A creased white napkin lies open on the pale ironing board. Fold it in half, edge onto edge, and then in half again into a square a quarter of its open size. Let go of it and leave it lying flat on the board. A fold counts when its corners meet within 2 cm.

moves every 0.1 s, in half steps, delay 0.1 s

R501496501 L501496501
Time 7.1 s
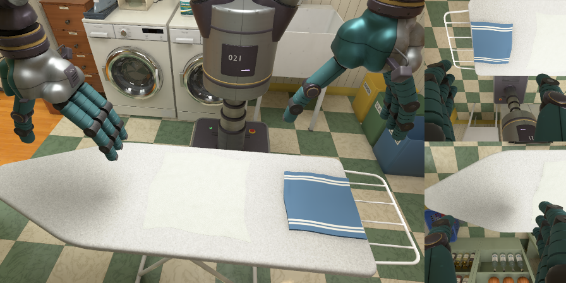C544 R411616372500600501600500491202t500381732i537616735m500616735r463616735e426473468 L577597372500600501400500509202t500620732i537383734m500383734r463383734e604450464

Li500497499r500497499
Li500483493r500483493
L502498504i500472487r500472487
R502496504 Li500464478r500464478
Li500474482r500474482
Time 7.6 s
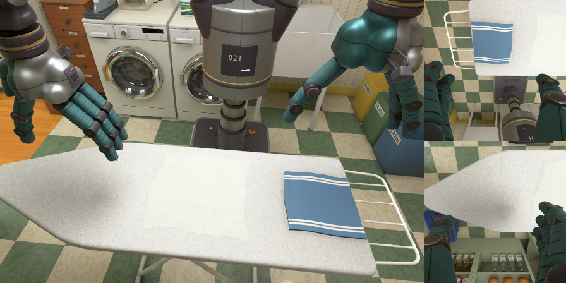C544 R412616372500600501600500490202t500381732i537616735m500616735r463616735e426473468 L577597372500600501400500509202t500620732i537355721m500383734r463355721e604450464

Li500481485r500481485
hold
hold
hold
Ri500504499r500504499
Ri500517493r500517493
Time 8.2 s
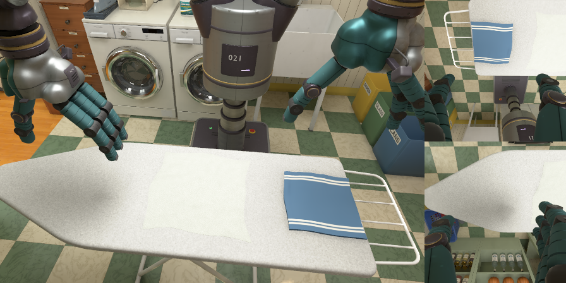C544 R412616372500600501600500490202t500381732i537616735m500616735r463616735e426473468 L577597372500600501400500509202t500619732i537336706m500383734r463336706e604450464

Ri500527487r500527487
Ri500531483r500531483
Ri500522486r500522486
Ri500519485r500519485
Ri500513489r500513489
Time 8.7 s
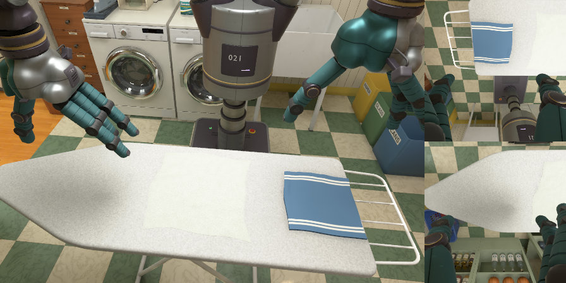C544 R412616372500600501600500490202t500381732i537651717m500616735r463651717e426473468 L577597372500600501400500509202t500619732i537336706m500383734r463336706e604450464

hold
Rt500501500 Lm500501500
R510500509501508499500t500506500m500494500 L492504509497508500500t500494500m500506500
R528506520501520496500t500511500m500489500 L478516518493520496500t500488500m500512500
R539510528501530493500t500511500m500489500 L467524527490530493500t500489500m500512500
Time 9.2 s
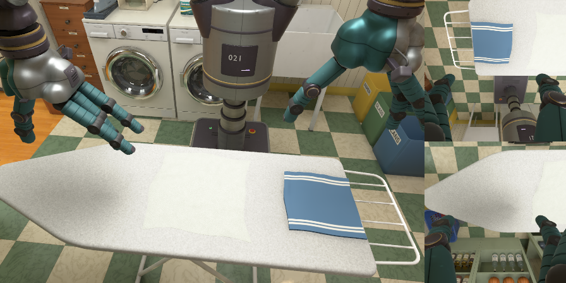C544 R412617372501600501599500489202t500383732i537664707m500614735r463664707e426473468 L577597372500600501401500511202t500618732i537336706m500386735r463336706e604450464

R541510532500532492500t500509499m500490499 L464524530488534495500t500491500m500511500
R541510532500532492500t500507499m500489499 L466524528488534495500t500493500m500511500
R542508531500530492500t500506500m500489500 L469526528487532496500t500494500m500511500
R544510529500530492500t500507500m500488500 L469526528489532498500t500494499m500511500
R542510531500530492500t500508500m500487500 L469526528489532498500t500493499m500511500
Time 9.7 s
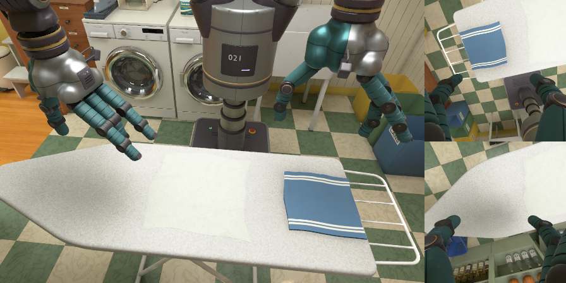C544 R422620379507600500592494462169t500397732i537664707m500595734r463664707e427469471 L568604378503599490408507538168t500602733i537336706m500406735r463336706e601447467

R542510531500532492500t500508500m500488500 L469526528490532499500t500492500m500511500
R542510531500530492500t500508500m500488500 L467526530489532500500t500491500m500511500
R541512532500530492500t500508500m500488500 L471526528489532500500t500491500m500512500
R542510531498530490500t500509500m500488500 L469524528489532500500t500491500m500512500
R541508529497530492500t500510499m500488500 L469524528487532502500t500491500m500512500
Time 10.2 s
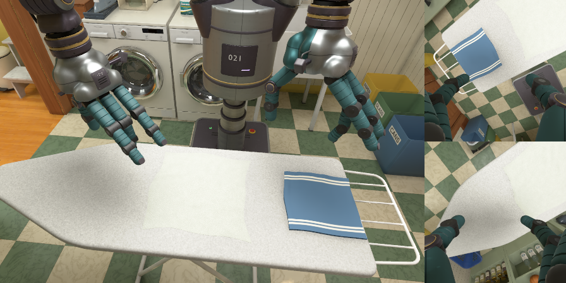C544 R433624386512599496577488437138t500409732i537664707m500575734r463664707e429464474 L560612384500598480423513562139t500591732i537336706m500423735r463336706e598445469

R542510531497528492500t500510499m500488500 L471526528489532503500t500490500m500512500
R542510531497528492500t500510500m500488500 L471526528489532503500t500490500m500512500
R541510532497530492500t500511500m500488500 L473526527489532503500t500490500m500512500
R540510531497530492500t500511500m500488500 L469526528490532505500t500490500m500512500
R541510532497528494500t500510500m500495500 L471526528490532505500t500490500m500505500
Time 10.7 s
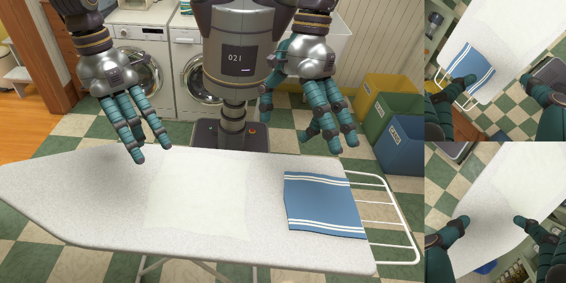C544 R443628393517598488556481419105t500423732i537664707m500557734r463664707e430459478 L552619390491595471444519580107t500577732i537336706m500442735r463336706e593443469

R542510531497528494500t500511500m500495500 L471526528490532505500t500490500m500505500
R544510532495528493500t500512500 L471528528490532505500t500489500m500504500
R542510531495528493500t500512500 L471528528490532505500t500488500
R541510532494528495500t500512500 L471526525490532505500t500488500
R542510531496528496500t500502500i500499501m500495499r500499501 L474526522490530505500t500494500
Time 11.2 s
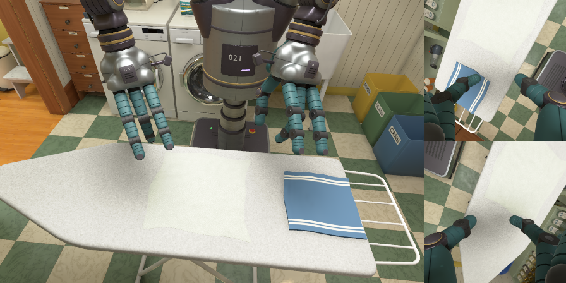C544 R453631400518596479532475409080t500440732i537664707m500548735r463664707e434455481 L543626396477592468469525592082t500562732i537336706m500451735r463336706e575444468

R544510532496528496500t500510498i500493506m500482496r500493506 L474526522492530506500t500494499i500504504m500512498r500504504
R544512529494528497500t500504500i500501500m500501500r500501500 L474526525493532507500t500497500i500500501m500501500r500500501
R542512531494528497500t500508499i500499501m500496499r500499501 L476526524493532507500t500496499m500503499
R545510531494528497500t500501501i500504497m500510502r500504497 L474526525493532507500t500496500i500499499m500494501r500499499
R542510531494528497500 L473526524495532509500t500497500r500498498e493540461
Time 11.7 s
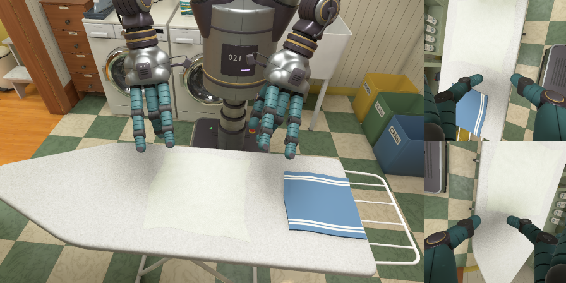C544 R464635407513594469503468405062t500451731i537662708m500541733r463662708e442451479 L535634402462587470497531595068t500553732i537337708m500456734r463338709e565451461

R532508524496520499500 L480518519496524507500i500497497e497532468
L491508510m500499500
R504498504
hold
R501496501501500499500 Li500496496
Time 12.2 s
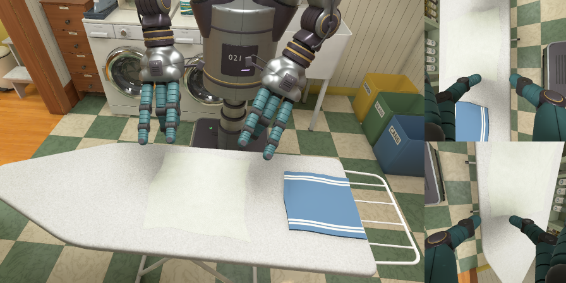C544 R469637411510593464491465407070t500450732i537665706m500548734r463664706e446451477 L531637405455585473509534594069t500550732i537339709m500452735r463338709e564455457

hold
R501496501
hold
hold
R502494504
L503494503
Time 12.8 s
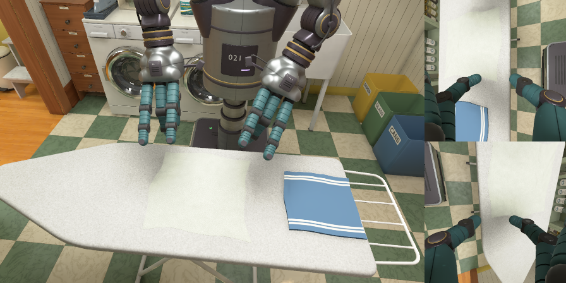C544 R469637411511593465491466406070t500450732i537664706m500548734r463664706e446451478 L531637405455585473508534594069t500550732i537339710m500453735r463338709e565455457

hold
hold
hold
hold
R501514517490500502500 L495516517489502503500e451528485
R500532530479500502500 L492534533478502504500e414554473
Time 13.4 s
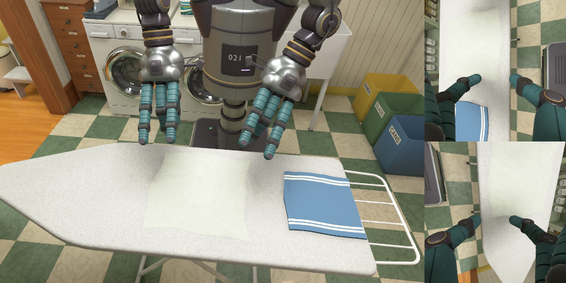C544 R469637411511593465491466406070t500450732i537664706m500548734r463664706e446451478 L531637405455585473508534594069t500550732i537339710m500453735r463338709e565455458

R499548543470498503500e436570460 L492550541470500503500e393582459
R499552537466498501500e434594445 L493552534465498503500e417600446
R503556532463498502500e430622431 L497558530462498503500e450620430
R505558524463500502500e421648430 L502560521462498503500e481636420
R505556515463500502500e415668439 L505558513465500503500e502646418
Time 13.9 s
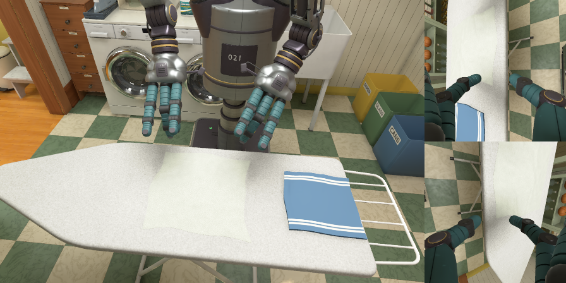C544 R468648417508583444493445417070t500450732i537664707m500548734r463664707e433468468 L529648412453575454508556583069t500550732i537339710m500452735r463338709e546473448

R505556507466500501500e424678447 L503556508466500504500e518652421
R505556507465500500500e429688459 L503556506466500504500e534660428
R503554500463500502500e442690471 L504554498465498506500e547662434
R503552494463500502500e457686479 L504554490465500506500e540660450
R502538477472500501500 L502538472473500505500
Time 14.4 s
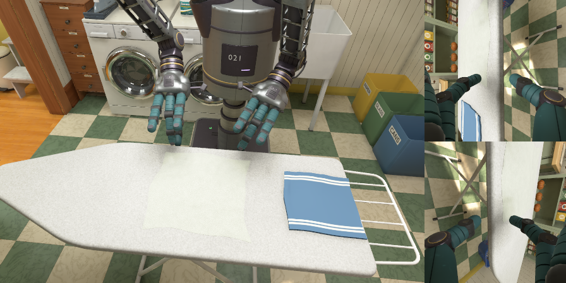C544 R469661418506563423495423436070t500450732i537664707m500548734r463664707e416510456 L529661412452557434507578562069t500550732i537339710m500452735r463338709e550510430

R498518460484500499500 L498520452
R496502445494500500500 L496502436
R498498443 L496496434500500500500
R500496459500500500500 L498496452e499478504
L500496479e497488503
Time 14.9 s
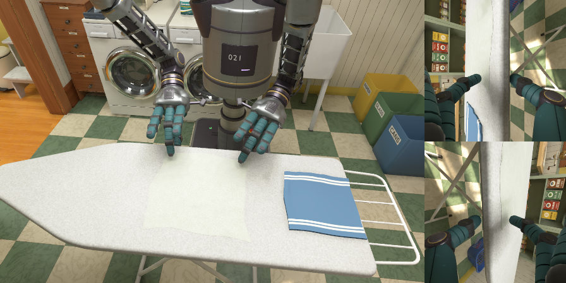C544 R468666407506553415496415447070t500450732i537664707m500548734r463664707e415524454 L528667400450547427505585552069t500550732i537339710m500452735r463338709e554522426

Le496494502
hold
L503498503
hold
hold
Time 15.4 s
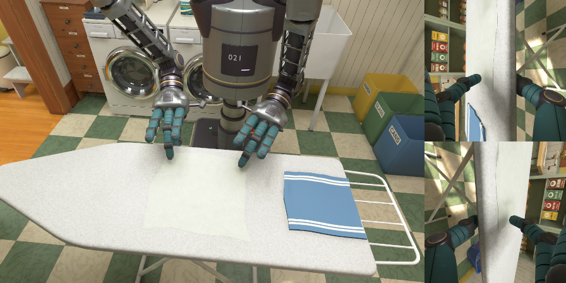C544 R468666405506553415495415447070t500450732i537664707m500548734r463664707e415523454 L528666397450548428506585552069t500550732i537339710m500452735r463338709e554520427

R503498500
L503498503
hold
R501496501 L503498500
hold
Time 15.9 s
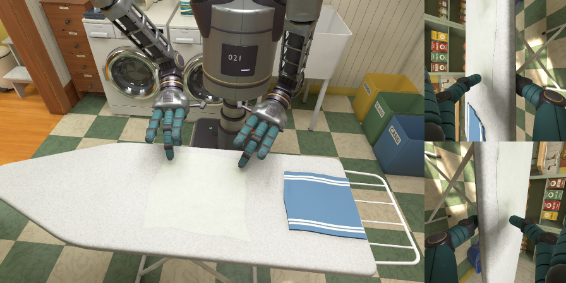C544 R468666405506553415495415447070t500450732i537664707m500548734r463664707e415523454 L528667397451548427506585552069t500550732i537339710m500452735r463338709e554520427

hold
R500506503 L503506503
R502516504 L502516504
R502524504 L504524504501498501500
R500522506 L503522506
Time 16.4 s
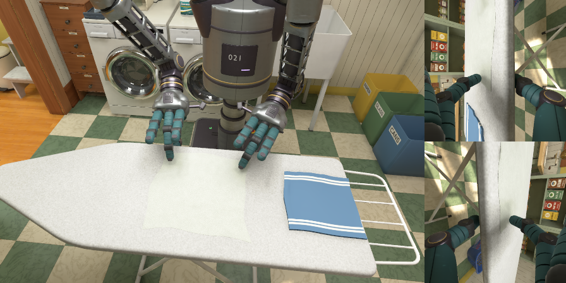C544 R468668405506553415495415447070t500450732i537664707m500548734r463664707e415525453 L528669397451548428506585552069t500550732i537339710m500452735r463338709e554522426

R502512521 L505512521
R504506537 L507504542e492524500
R506502546m500494500 L508502553m500506499
R506500549m500492499 L507500558m500508499
R508500551m500490499 L507500555m500509499
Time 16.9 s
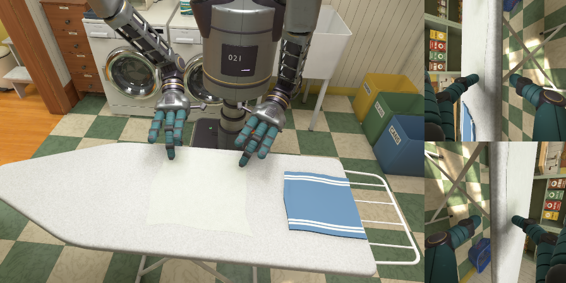C544 R468671410506552415495415447076t500450732i537664707m500554735r463664707e414531453 L529672403451548427505585553076t500550732i537339710m500446735r463338709e554528426

R506500546m500489498 L507500555m500510498
R506500535m500488498 L506500541m500511498
R504498522m500487498 L503498527m500512498
R502484513m500487498 L502484513m500513498
R502468507m500486498 L502468507m500513498e497472503
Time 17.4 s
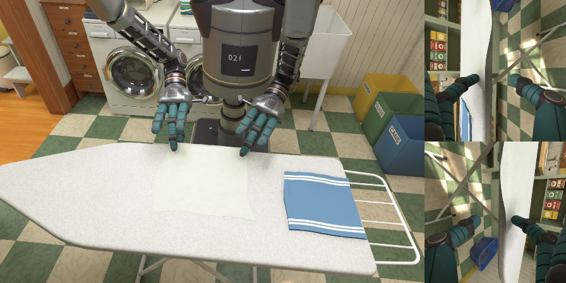C544 R469671419506552415495415448074t500450732i537664707m500552735r463664707e412535454 L530671413451548427505585553074t500550732i537339710m500448735r463338709e554532425

R502470504 L502470504m500511498e497472503
Rm500499500 Lm500501500e499486501
Rm500506501 Lm500494501
Rm500508501 Lm500493501
L501496501m500494501
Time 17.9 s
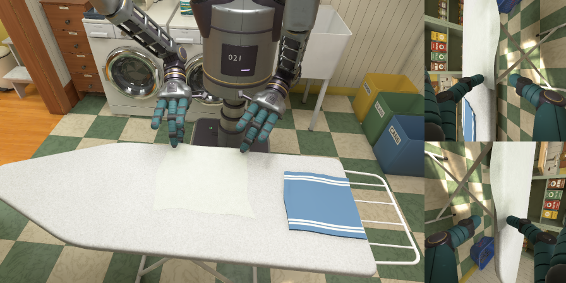C544 R469667420506553415495415447064t500450732i537664707m500542734r463664707e412530455 L531667414451548427505585553064t500550732i537339710m500458734r463338709e553528426

R502496504
hold
R502496504 L500494503
R502496504
hold
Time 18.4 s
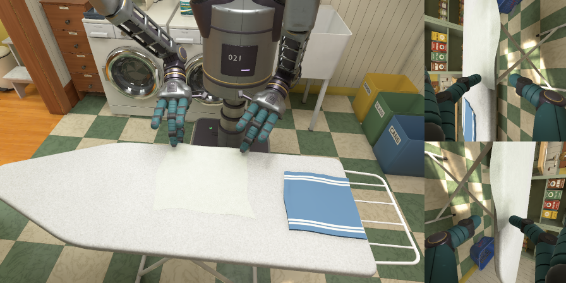C544 R469667420506553415495415447069t500450732i537664707m500547734r463664707e412531455 L530667414451548427505585553069t500550732i537339710m500452734r463338709e554528426

hold
hold
R501500496t500505500m500496500 L503500497t500495500i500497497m500505500r500498498
R502502489 L504502490
R504492484499500499500t500505500m500496500 L502494486t500495500m500505500
R504478487t500505500m500496500 L502480486t500495500m500505500
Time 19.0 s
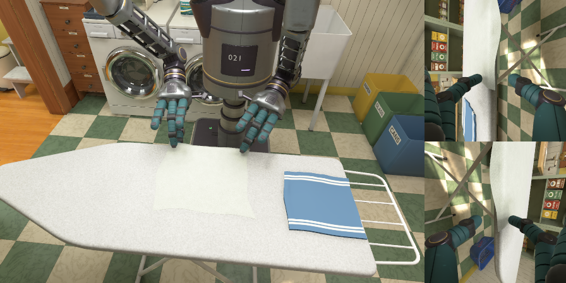C544 R469667419506553415495415447063t500453732i537664707m500544734r463664707e412531455 L530667413451548427505585553063t500547732i537340711m500456734r463339710e554528426

R503470494t500505500m500496500 L503470494t500495500m500505500
R503470500t500505500m500496500 L503470500t500495500m500505500
R503470503t500505500m500496500 L503472506t500495500m500505500e492480506
R503472506t500505500m500496500 L502472504t500495500m500504500e492480506
R502472504t500505500m500496500 L500472506t500495500m500504500
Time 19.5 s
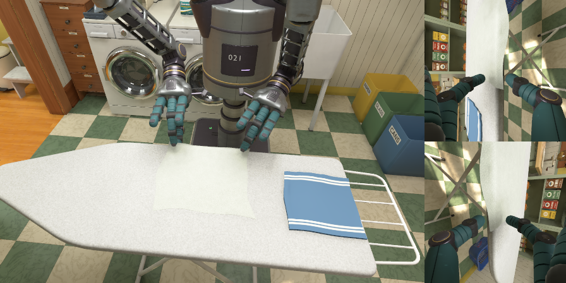C544 R470662417506552415495415447050t500460732i537664707m500539734r463664707e413525455 L531662411451548427505585553049t500540732i537341711m500463734r463340710e554521427

R502474507t500505500m500496500 L503474506t500495500m500504500
Rt500505500m500496500 Lt500495500m500504500
R502494504t500505500m500496500 L502494504t500495500m500504500
R502502504t500505500m500496500 L500504506t500496500m500504500
R502504504t500505500m500496500 L502504504t500496500m500504500
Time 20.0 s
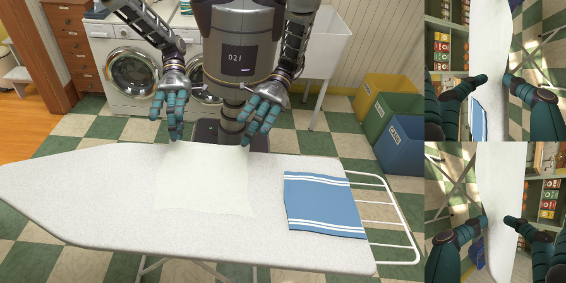C544 R470658418506552415495415447037t500467732i537664707m500532734r463664707e412520456 L531658412451548428505585553035t500533732i537341711m500469734r463340710e553517427

R502502507t500505500m500496500 L503504506499500501500t500496500m500504500
R503502506t500505500m500496500 L503502506t500496500m500504500
R503502506t500504500m500496500 L503504506t500496500m500504500
R502504504t500504500m500496500 L502502504t500496500m500504500
R502504504t500504500m500496500 L502504504t500496500m500504500
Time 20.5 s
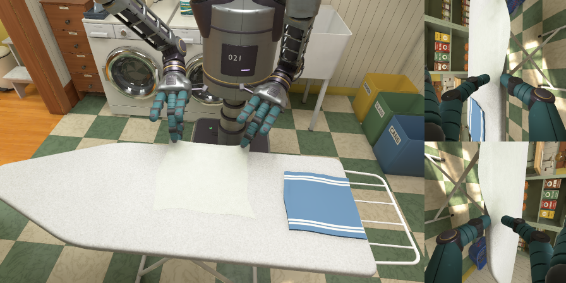C544 R470659419506552415495415448023t500475732i537664707m500526734r463664707e412523456 L531659413451548427504585553022t500526732i537341711m500476734r463340710e554520427

R502502504t500504500m500496500 L502504504t500496500m500504500
R503502503t500504500m500496500 L503504503t500496500m500504500
R503502503t500504500m500496500 L503502503t500496500m500504500
R501502501t500504500m500496500 L503502503t500496500m500504500
R501502501t500504500m500496500 L502502504t500496500m500504500
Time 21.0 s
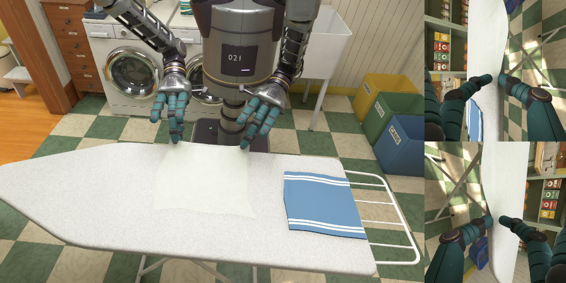C544 R470661419506552415495415448012t500480732i537664707m500520734r463664707e412525455 L531661413451548427504585553012t500521732i537341711m500481734r463340710e554522427

Rt500504500m500496500 Lt500496500m500504500
R503496503501500501500t500504500m500496500 L501496501t500496500m500504500
R500478497508500500500t500504500m500496500 L501478496507500498500t500496500m500504500
R501460490517500499500t500504500m500496500 L501462490515502498500t500496500m500505500
R499450480521500498500t500504500m500496500 L501452482521502498500t500496500m500505500r500496496
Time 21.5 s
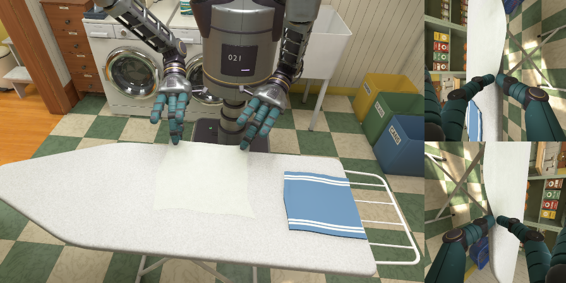C544 R470661419506554416495416446000t500486732i537664707m500514734r463664707e412523456 L531661413451549428505584554000t500516732i537341711m500487734r463340710e554521427

R500452476523500499500t500501500m500495500 L500454473524500498500t500500499m500505500e509366538
R500458465523500499500m500494500 L498458463523500499500t500499499m500506499e512372541
R500464465523498499500t500507497i500499501m500491496r500499501 L497466465521500498500t500492497i500497497m500510496r500498498
R499476477t500518492i500495504m500476488r500495504 L502478477514500497500i500499499m500510495r500499499
R500486494506500500500t500528487i500490508m500463479r500490508 L501486493t500490497i500501500m500510495r500501500
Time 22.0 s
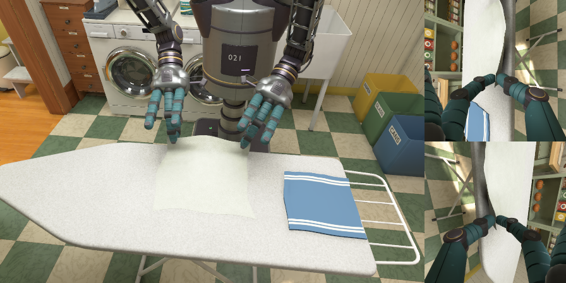C544 R469652413507568427493427432000t500485733i537664707m500512736r463664707e419491461 L530652407451562438505573568000t500518733i537341712m500490735r463341711e557491435

Rt500530485i500490508m500458476r500490508 Lt500490496i500501500m500512494r500501500
Ri500490508r500490508 Lt500490496i500499499m500514494r500500499
Ri500490507r500490507 Lt500489496i500498498r500498498
Ri500489507r500489507 Lt500489495i500499499m500516493r500499499
R501496501i500489507r500489507 Lt500488495i500501501m500517492r500499500
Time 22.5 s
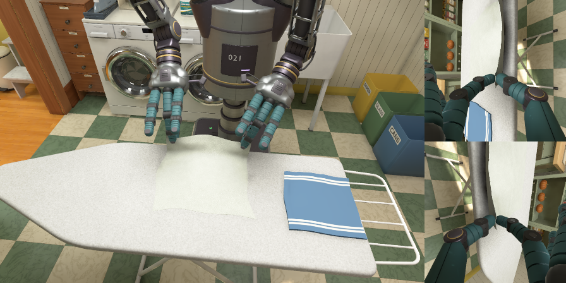C544 R469650412507570429493429430000t500486732i537647720m500512735r463647720e420487463 L530650406452564440506571570000t500516733i537351719m500489735r463351719e558486437

R503496500i500489507r500489507 L502498504t500487495i500501500m500518492r500500499
Ri500489506r500489506 Li500501500m500519491r500501500
R503498500i500490505r500490505 Lt500486494i500502501m500520491r500507504
Ri500492504r500493504 L501498501t500485494i500510506m500521490r500511507
Ri500493503r500493503 Li500511507r500511507
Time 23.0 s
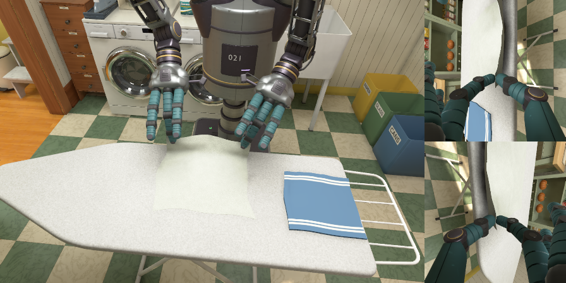C544 R469650411507570429493429430000t500486732i537632729m500512735r463632729e420487463 L530650406452564440506571570000t500516732i537354721m500489735r463355721e558487437

Ri500495502 Li500510506r500510506
Li500507504r500507504
Rr500499500
Li500504502r500503501
hold
